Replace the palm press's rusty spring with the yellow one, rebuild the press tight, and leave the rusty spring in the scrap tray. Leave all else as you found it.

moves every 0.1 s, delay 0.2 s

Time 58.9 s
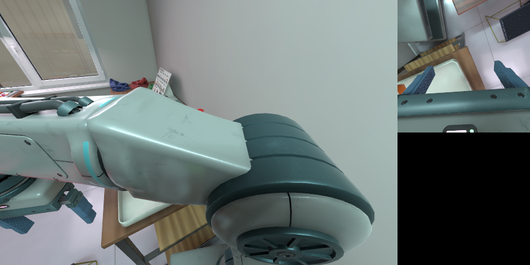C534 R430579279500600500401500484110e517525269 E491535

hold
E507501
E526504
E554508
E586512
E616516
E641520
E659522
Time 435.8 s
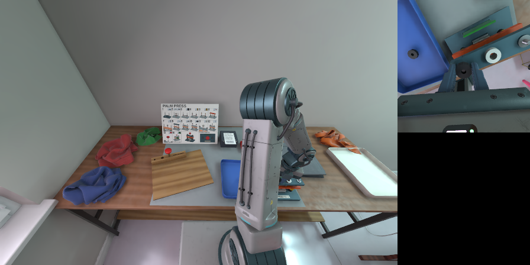C541 R602658335500600500590500456027e540538317 E500542

R500499500500545500500
R500499500500534500500
R501499500500519500500
hold
hold
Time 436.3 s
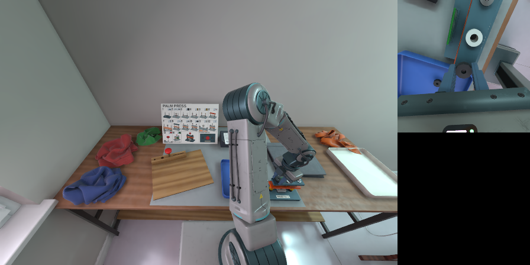C541 R602658335500600500533500405027e533544326 E500542

R501499500500500500500
R501499500500500500514
R500499500500500500509
hold
hold
hold
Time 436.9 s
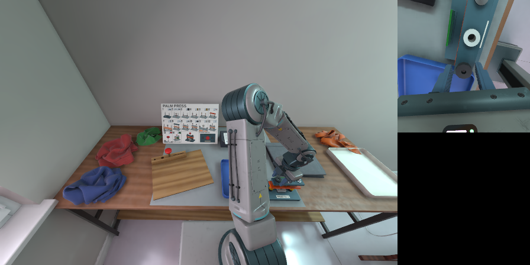C541 R602657335500600500530500405037e532545326 E500542

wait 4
R500501500
hold
hold
hold
R500500499500488500500
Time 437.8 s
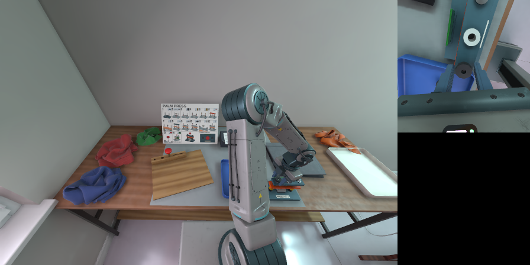C541 R602658335500600500530500405036e532545326 E500542

R500500499500475500500
R500499499500461500500
R500499500500451500500
R500500500500446500500
R500500500500445500500
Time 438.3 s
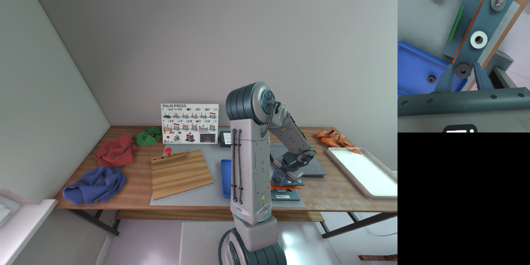C541 R602658335500600500558500418036e535542323 E500542

R500500500500445500500
R500500500500444500500
R500500500500444500500
R500499500500445501500
R500499500500445501500
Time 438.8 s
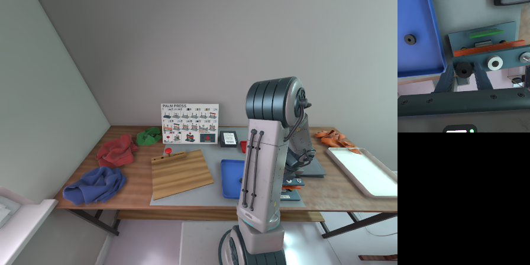C541 R602658335500600499600500501036e544536314 E500542

R500500500500445500500
R500500501500445500500
R499500500500445500500
R500499500500444500500
R500500500500444500500
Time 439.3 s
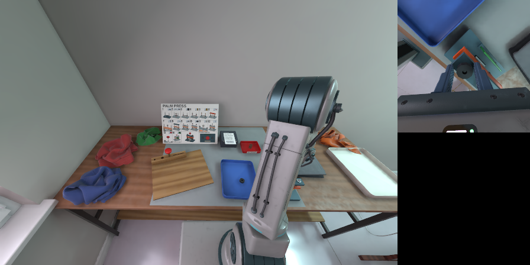C541 R602658335500600499555500583036e551532307 E500542

R500500500500445500500
R500500501500445501500
R500499500500445500500
R501500500500445500500
R500500500500445500500
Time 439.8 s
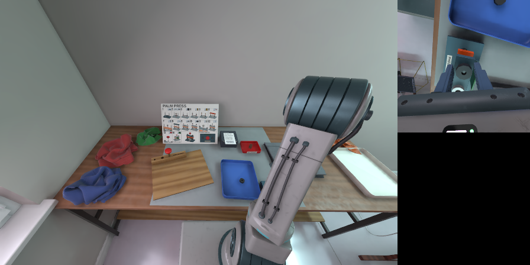C541 R601658335500600500461500592036e557530301 E500542

R500500500500445500500
R500499500500445500500
R500499500500444500500
R500499500500444500500
R500500500500445500500
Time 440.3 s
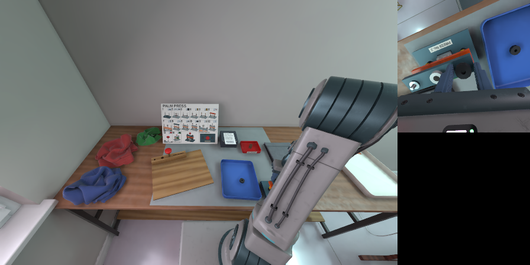C541 R601657335500600501402500520036e562530297 E500542

R500500500500445500500
R500500500500445500500
R500500500500445500500
R500500500500445500500
R500500500500444500500
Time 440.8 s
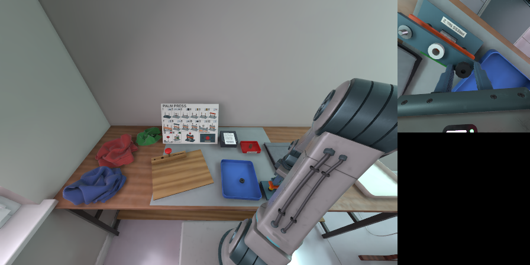C541 R602657335500600501429500430036e566530293 E500542

R500500500500446500500
R500500500500455500500
R500500500500466500500
R500500500500481500500
hold
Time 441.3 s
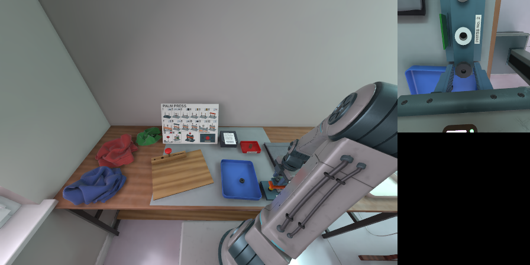C541 R602657335499600500513500401036e571530290 E500542

R500500500500499500500
hold
R500500500500500500464
hold
hold
